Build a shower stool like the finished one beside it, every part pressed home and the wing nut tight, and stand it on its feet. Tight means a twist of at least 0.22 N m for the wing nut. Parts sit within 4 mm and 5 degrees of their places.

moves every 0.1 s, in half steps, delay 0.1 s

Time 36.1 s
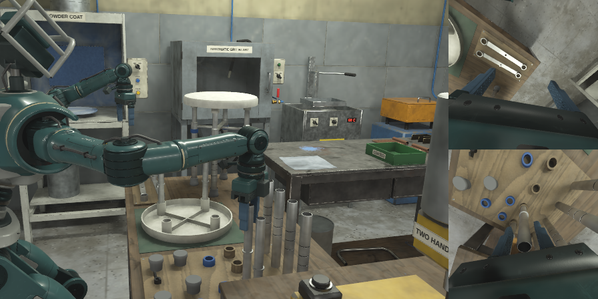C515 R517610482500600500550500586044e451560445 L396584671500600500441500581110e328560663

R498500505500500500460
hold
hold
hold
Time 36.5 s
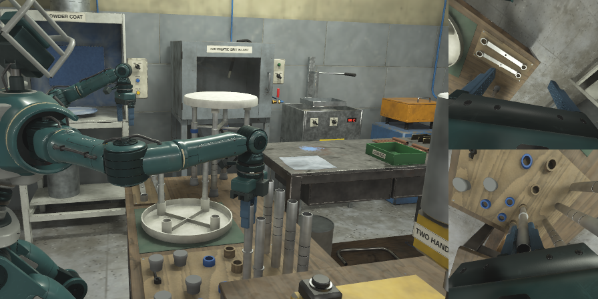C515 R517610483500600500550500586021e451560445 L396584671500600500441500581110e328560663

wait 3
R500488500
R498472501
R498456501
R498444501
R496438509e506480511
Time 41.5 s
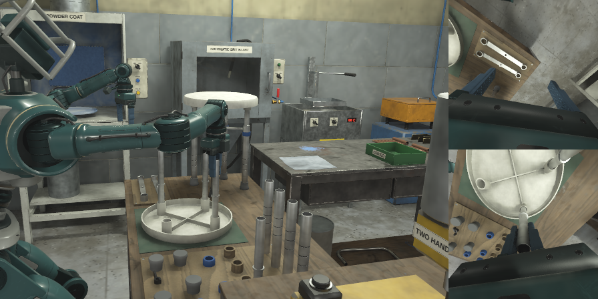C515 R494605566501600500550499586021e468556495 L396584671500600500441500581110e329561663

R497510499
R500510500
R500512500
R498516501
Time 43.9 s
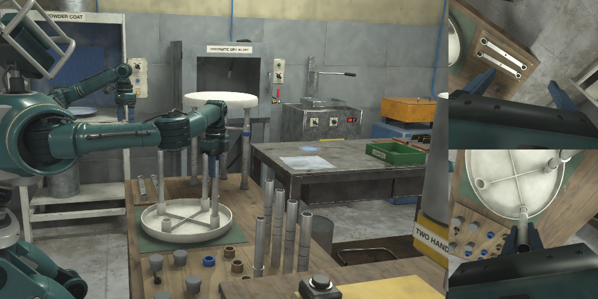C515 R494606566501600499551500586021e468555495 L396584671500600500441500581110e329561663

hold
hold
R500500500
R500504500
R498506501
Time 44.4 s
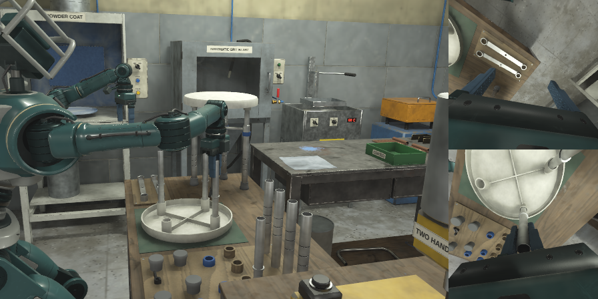C515 R494606566501600499550500586021e468555495 L396584671500600500441500581110e329561663

R498504501
hold
hold
R496504502500500500523
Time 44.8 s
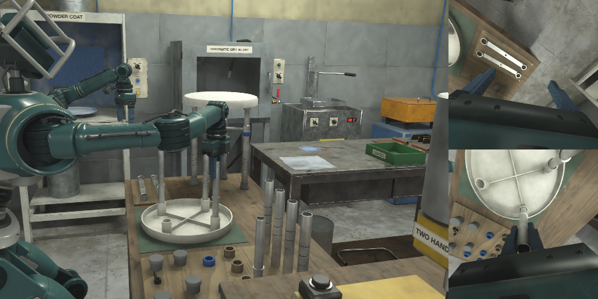C515 R494607565500600500550500586021e468555495 L396584671500600500441500581110e329561663

hold
hold
hold
hold
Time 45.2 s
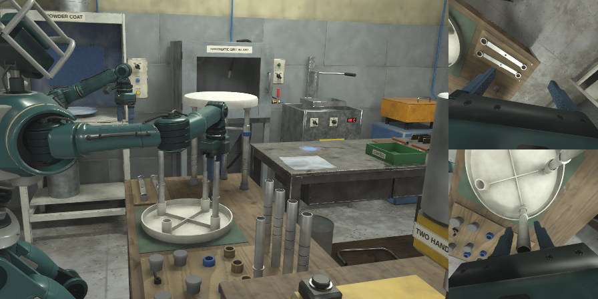C515 R494607566500600500550500586044e468555495 L396584671500600500441500581110e328561663

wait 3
R500492500
R500480500
R500462500
R502448499
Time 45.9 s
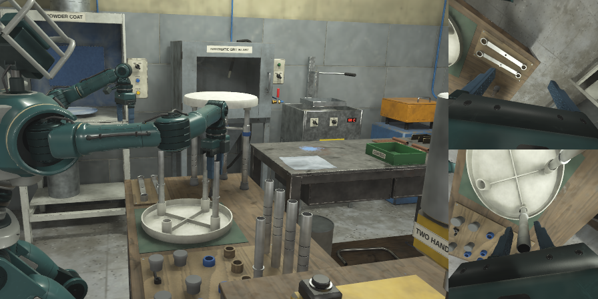C515 R494605566500600500550500586044e468555495 L396584671500600500441500581110e328561663

R501434497
R501422493
R504428478
R511452453
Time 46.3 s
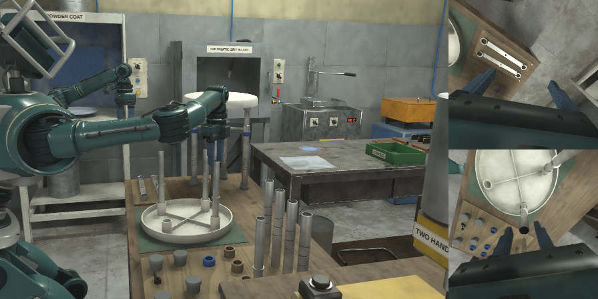C515 R494592565500600500550500586044e468549495 L396584671500600500441500581110e328561663

R519476429
R523490415
R525496410
R526500407
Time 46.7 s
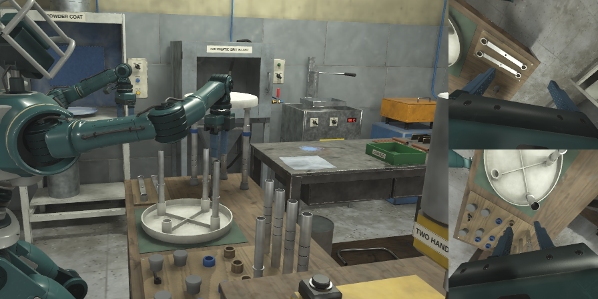C515 R498585552500600500550500586044e467547485 L396584671500600500441500581110e329561663

R525500405
R524502408
R524502408
R525500410e480502445
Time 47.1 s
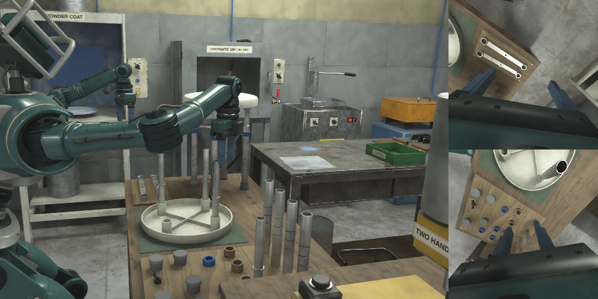C515 R503585532500600500550500586044e464550470 L396584671500600500441500581110e328561663

R526498407
R525498405
R525500405
R524500408
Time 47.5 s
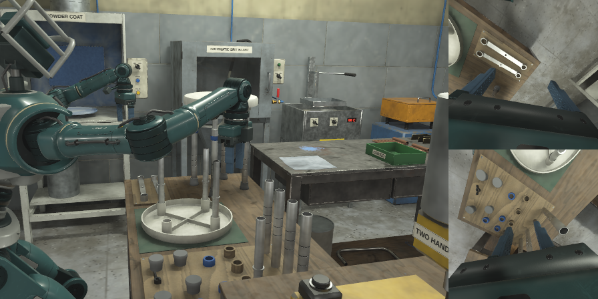C515 R509584512500600500550500586044e460551459 L396584671500600500441500581110e328560663

R522500409
R524500408
R526498407
R523498406
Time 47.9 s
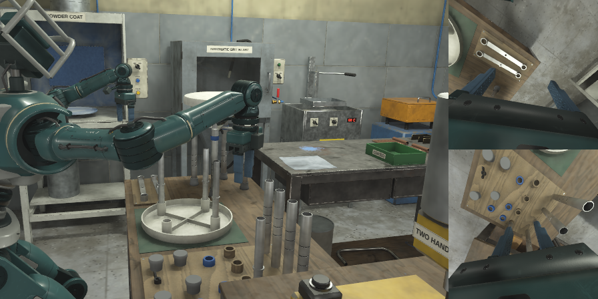C515 R514584492500600500550500586044e455553451 L396584671500600500441500581110e328560663

R522500409
R523502411
R522514418
R515532435
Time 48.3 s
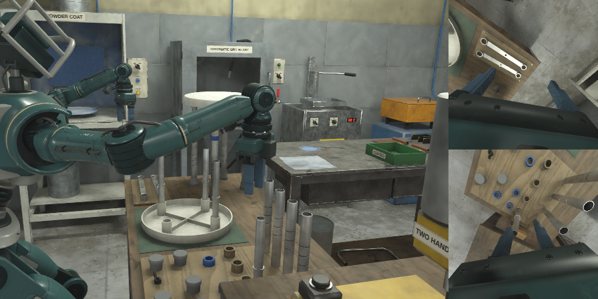C515 R519584472500600500550500586044e453554447 L396584671500600500441500581110e328560663

R509556457
R507578478
R504582495
R500574500
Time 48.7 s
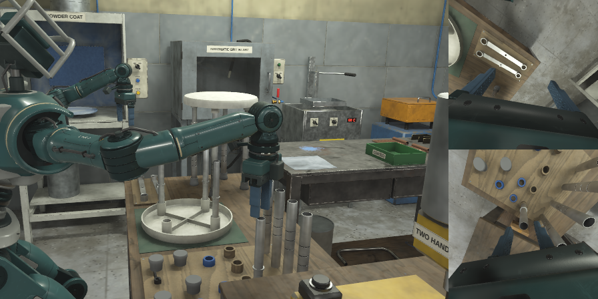C515 R522596462500600500550500586044e451557444 L396584671500600500441500581110e328560663

R498558501
R500542500
R501526502
R500512500
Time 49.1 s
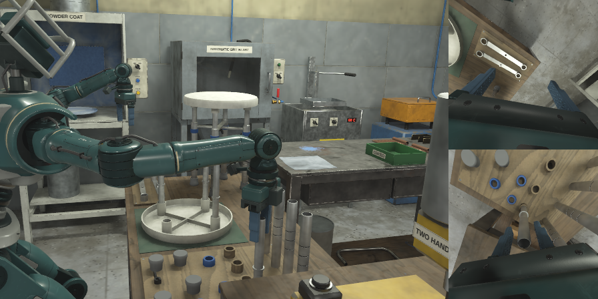C515 R522609462500600500550500586044e449560442 L396584671500600500441500581110e328560663

hold
hold
R500498500500500500460
R499498503500500500460
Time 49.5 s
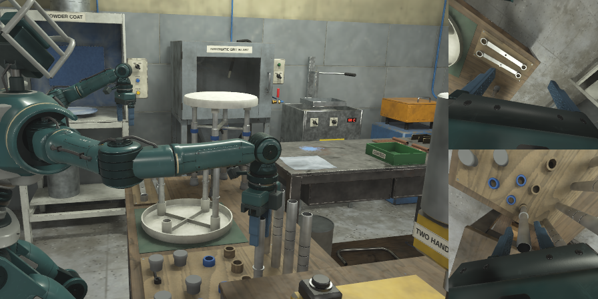C515 R522610462500600500550500586044e449560442 L396584671500600500441500581110e328560663

R499500503500500500460
R498500501500500500467
hold
hold
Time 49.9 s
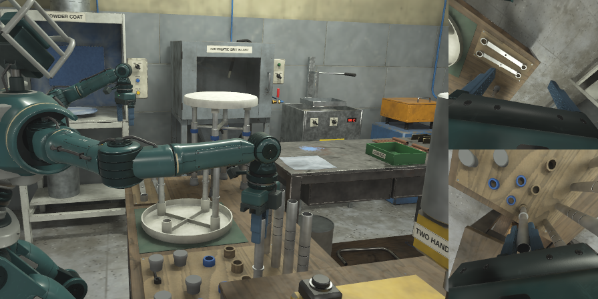C515 R522610463500600500550500586021e449560442 L396584671500600500441500581110e328560663

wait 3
R502488499
R502472499
R500456500
R498446501
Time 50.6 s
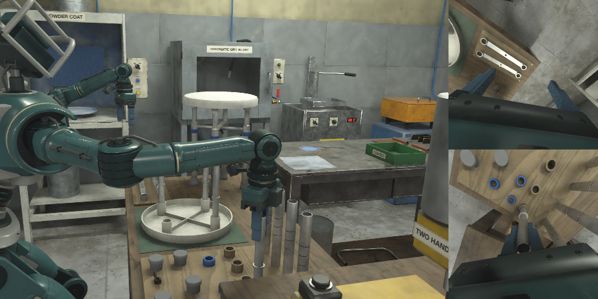C515 R522607462500600500550500586021e449560442 L396584671500600500441500581110e328560663

R493436508
R485438519
R475456538
R465476553
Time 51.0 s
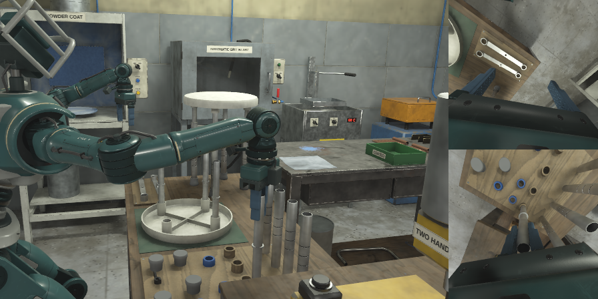C515 R520595464500600500550500586021e450558443 L396584671500600500441500581110e328560663

R455492565
R449498570
R446498574
R446498574e496494497 Le499500498
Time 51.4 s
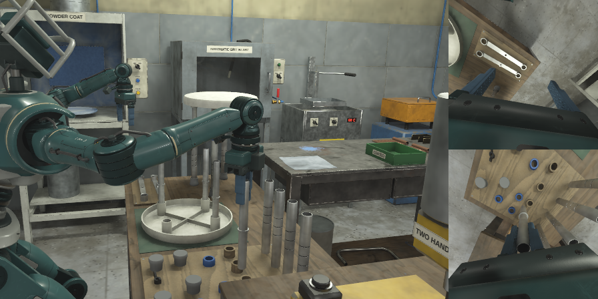C515 R511592477501600499550500586021e448558441 L396584671500600500441500581110e328560663

R445498575
R445498575
R445500575
R448500577
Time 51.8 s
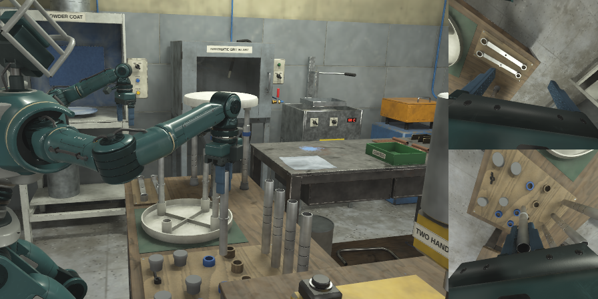C515 R499591493501600500550500586021e448557441 L396584671500600500441500581110e328560663

R448498577
R446498578e519486526
R447500576
R449498575
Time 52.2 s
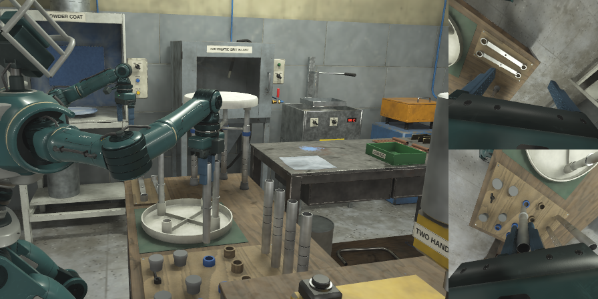C515 R488592509500600500550500586021e452556446 L396584671500600500441500581110e328561663

R448500573
R448502573
R449500575
R449498575e526482554
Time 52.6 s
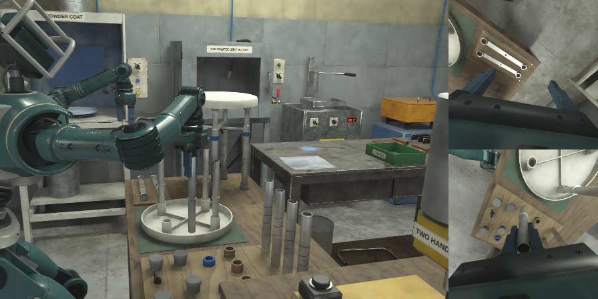C515 R476592525500600500550500586021e457553454 L396584671500600500441500581110e329561663

R447500571
R445502572
R445504576
R449502579e521482575
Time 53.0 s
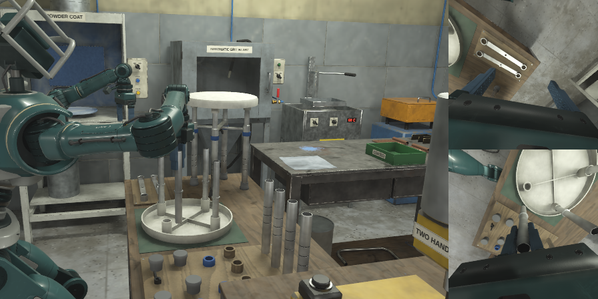C515 R465592540500600500550500586021e463550467 L396584671500600500441500581110e329561663

R460504562
R472510542
R483520520
R492524506
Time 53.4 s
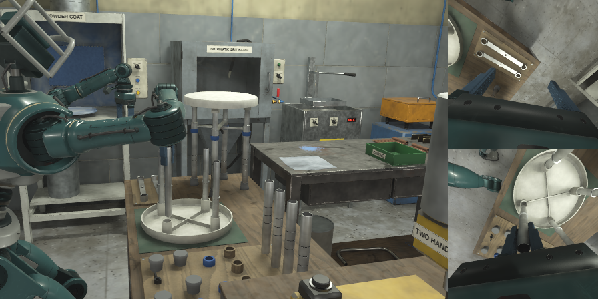C515 R456593554500600500550500586021e466547480 L396584671500600500441500581110e328561663

R497516499
hold
hold
hold
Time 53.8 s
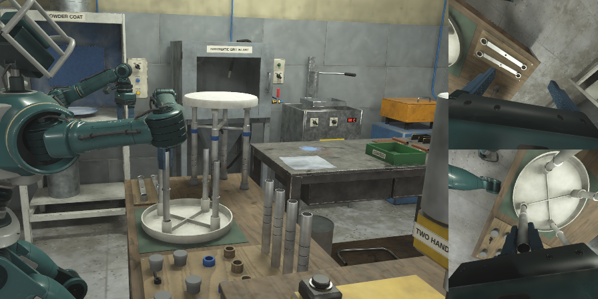C515 R455596555500600500550500586021e467549480 L396584671500600500441500581110e328561663

hold
R501500502
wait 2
R502502499
R500504500
R500506500
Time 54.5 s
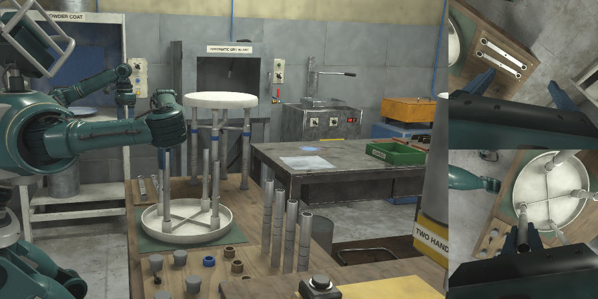C515 R455597555500600500550500586021e467549481 L396584671500600500441500581110e329561663

R500512500
R499518498
R500522500
R502522499
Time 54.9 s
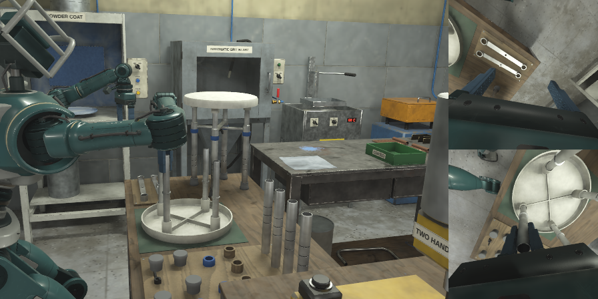C515 R455600555500600500550500586021e467550480 L396584671500600500441500581110e328561663

R500522500
R499520498
R500514500
R502510499
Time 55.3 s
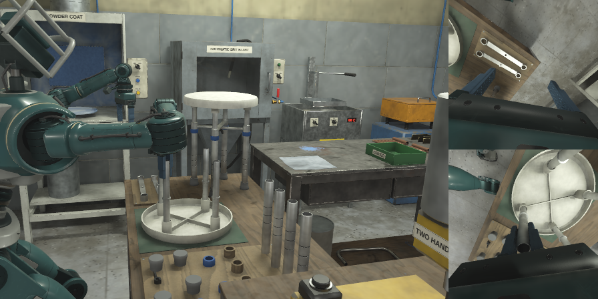C515 R455604555500600501550500586021e467552480 L396584671500600500441500581110e329561663

R502510499
R502510499
R502510499
R502508499
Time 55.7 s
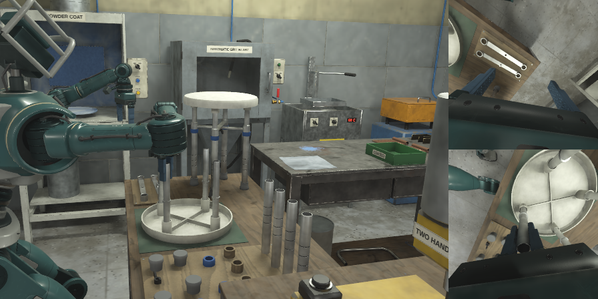C515 R455606555500600500550500586021e467553480 L396584671500600500441500581110e328561663

R502512499
R502516499
R502518499
R503518496
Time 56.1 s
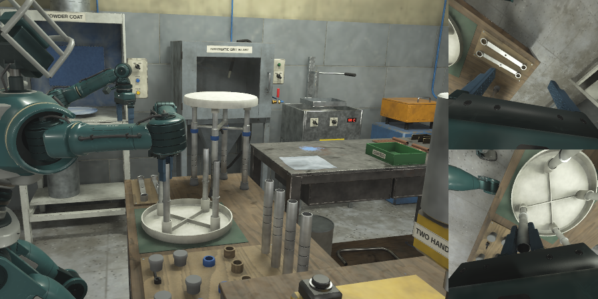C515 R455606555500600500550500586021e467553481 L396584671500600500441500581110e328561663

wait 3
R503512496
R503506496
R501500497
R501496497e498490501
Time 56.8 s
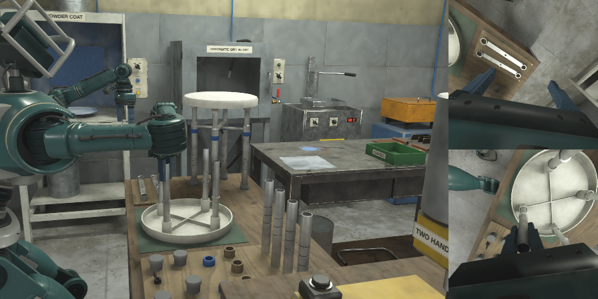C515 R455606555500600500550500586021e467554480 L396584671500600500441500581110e328561663

R501492497
R501490497
R500490500
hold
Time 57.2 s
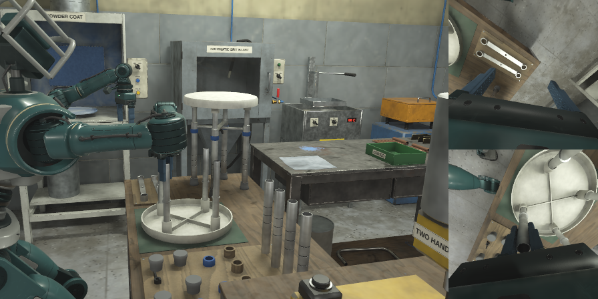C515 R455606555500600500550500587021e467553480 L396584671500600500441500581110e329561663

hold
hold
R500498500
R500502500
R500504500
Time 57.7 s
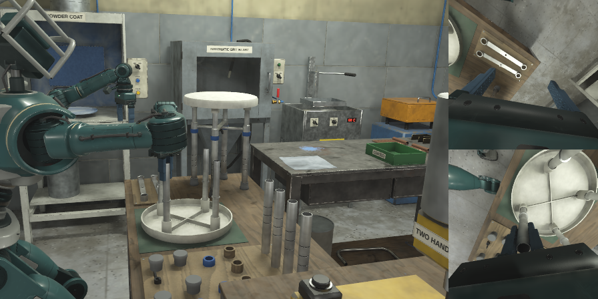C515 R455606555500600500550501587021e467552481 L396584671500600500441500581110e329561663

R500504500
hold
hold
R501502502500500500540
R501502502500500500540
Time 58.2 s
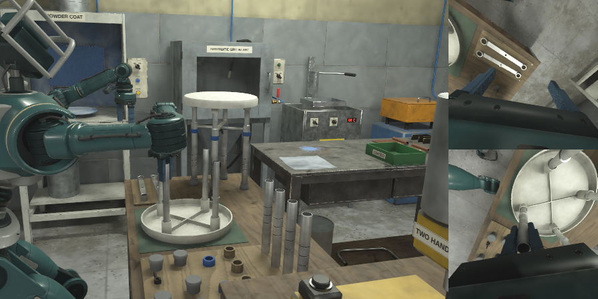C515 R455606555500600500550500587021e467553480 L396584671500600500441500581110e329561663

R500502500500500500535
hold
hold
hold
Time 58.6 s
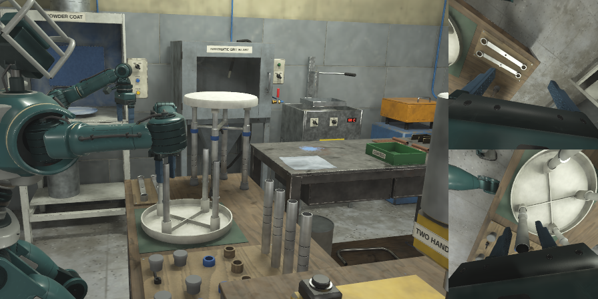C515 R455606555500600500550500587054e467553480 L396584671500600500441500581110e329561663

hold
hold
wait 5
R500494500e500492500 L500502500e496494500
R500486500e500484500 Le494488501
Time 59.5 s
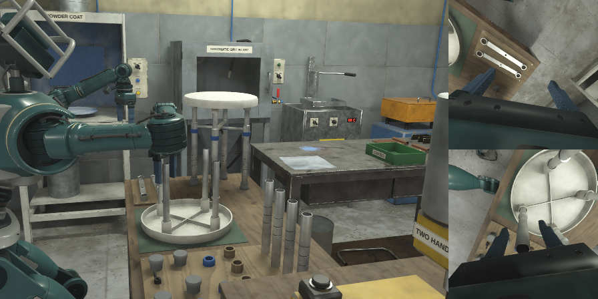C515 R455607555500600500550500587062e467553480 L396584671500600500441500581110e329561663

R500480500e500478500 Le494486501
R500474500e500474500 Le493484499
R500468500e500468500 Le491482500
R500464500e500464500 Le491478500
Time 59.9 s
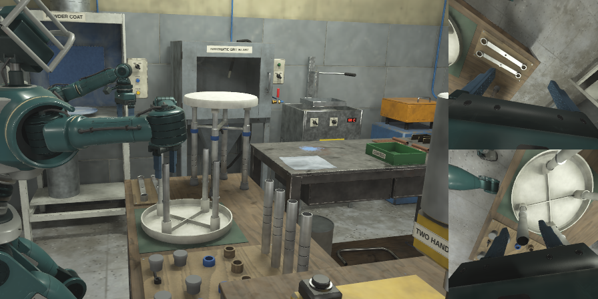C515 R455601555500600500550500587062e467548480 L396584671500600500441500581110e327558664

R500462500e500462500 Le491476500
R500460500e500460500 Le491476500
R500460500e500460500 Le491474500
R500460500e500460500 Le491474500
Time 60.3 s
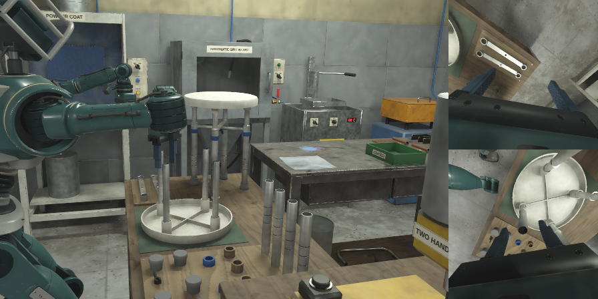C515 R455593555500600500550500587062e467540480 L396584671500600500441500581110e325553664

R500462500e500462500 Le493476499
R500464500e500464500 L500500500e493476499
R500470500e500468500 Le495478498
R500476500e500474500 Le495482498
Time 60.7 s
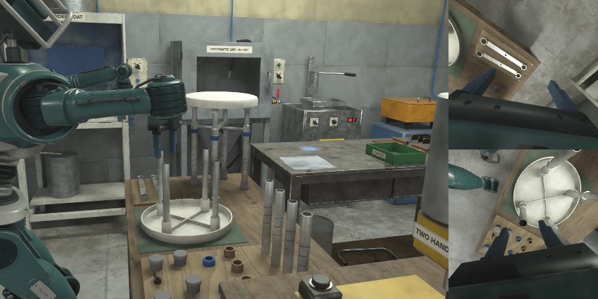C515 R455585555500600500550500587062e467532480 L396584671500600500441500581110e324548663

R500484500 L500498500
R500490500e500490500 Le497492499
hold
hold
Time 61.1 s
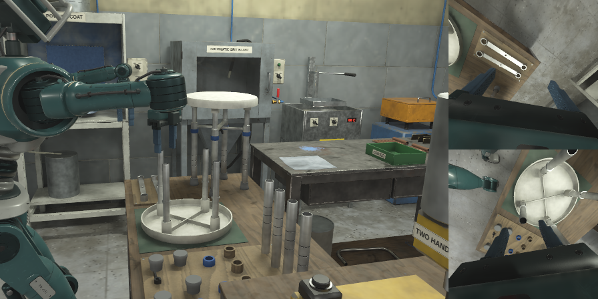C515 R455582555500600500550500587062e467528480 L396584671500600500441500581110e323545663

hold
hold
R500500487500496500500 L504502500500504500460
R499504473500492500500 L506508499500510500460
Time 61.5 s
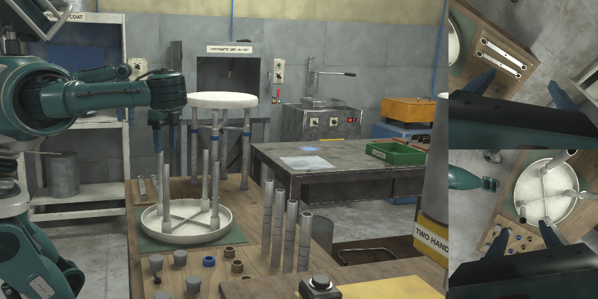C515 R455582555500600500550500587062e467528480 L396584671500600500442500581109e323545663

R501508459500486500500 L510514497500516500460
R499510446500482500500 L513518495500522500460
R499510430500478500500 L517522493500528500461
R500512419500474500500 L520526491500532500500
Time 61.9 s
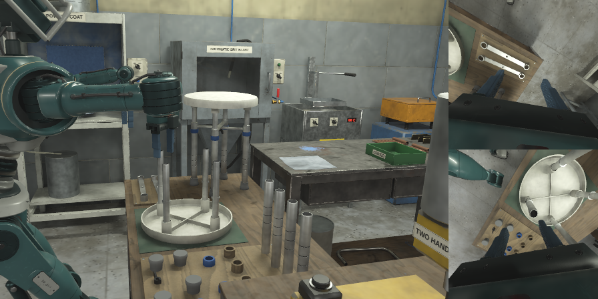C515 R455584545500600500540500592062e465529472 L399587670500600500453500588073e325546663

R501514411500470500500 L521528493500534500500
R499514412498470501500 L521528493500534500500
R501514411498472501500 L520526494500534500500
R502518413500472500500 L520526494500532500500
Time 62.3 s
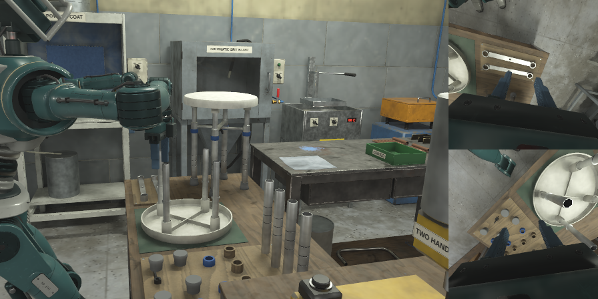C515 R455586526500600500519500598062e457533453 L403593669500600499477500597048e329548663

R503524417500472500500 L520528494500532500500
R503532421497472499500 L520528494502534499500
R503542428497472499500 L521528493502534499500
R503548433500472500500 L520526496500534500500
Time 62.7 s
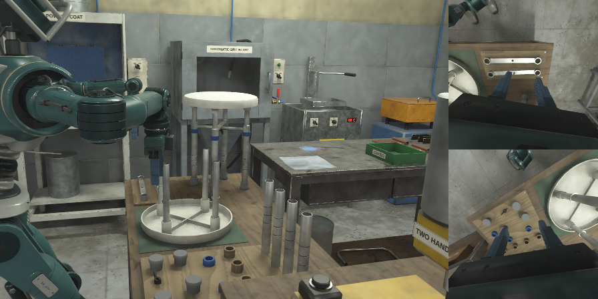C515 R456593508500600500498500600062e443536436 L407599668500600500502500600048e332550662

R503556437500474500500 L522528495500534500500
R503560442500474500500e449506468 L520528496500534500500
R505564450500474500500 L520528494500534500500e519504497
R507568453500474500500 L520526494500532500500
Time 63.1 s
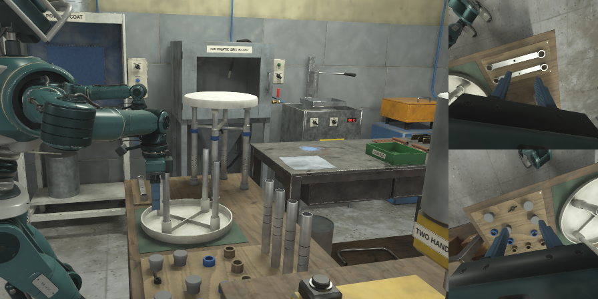C515 R456605495500600501479499598062e430537427 L412605667499600500527500596048e337553661

R506572456500474500500e482500491 L521526493499532498500e509500495
R504576461499474498500 L521530493499534498500
R504576473499478498500 L521528493500534500500
R501578481500484500500 L520528491500534500500
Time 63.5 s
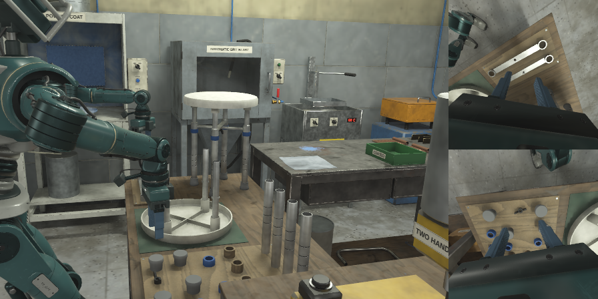C515 R458621487500600500460500592062e426537424 L416611665500600500550500587048e341553660

R500570491500490500500 L521528493500532500500
R498560496500492500500 L521528493502534499500
R499548498500492500500 L522526495502534499500
R502534499 L522526495500534500500
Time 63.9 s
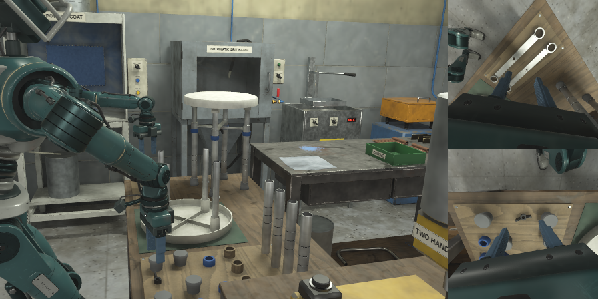C515 R458635485500600500453500588062e432538427 L421617664500600500570500571048e346556658

R500516500500498500500 L522526495500532500500
R500504500 L520528496500532500500
L520528496500534500500
L520528494500534500500
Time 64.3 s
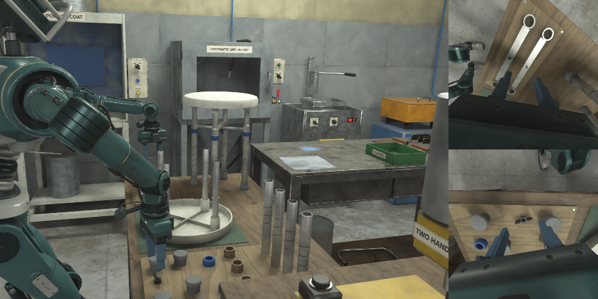C515 R458639484500600500451500587062e434538429 L426623663500600500586500552048e351558655

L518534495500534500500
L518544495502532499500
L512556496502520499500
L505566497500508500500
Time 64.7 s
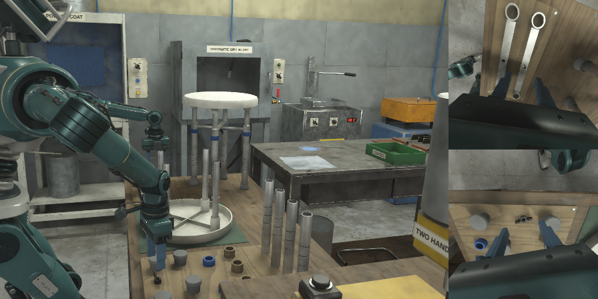C515 R458639485500600500451500587062e434538429 L430631662500600500595500530048e356561652

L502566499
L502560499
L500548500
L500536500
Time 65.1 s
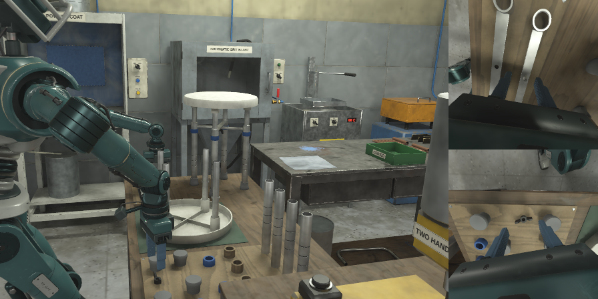C515 R458639485500600500451500587062e434538429 L430645661499600500596501528048e360567648

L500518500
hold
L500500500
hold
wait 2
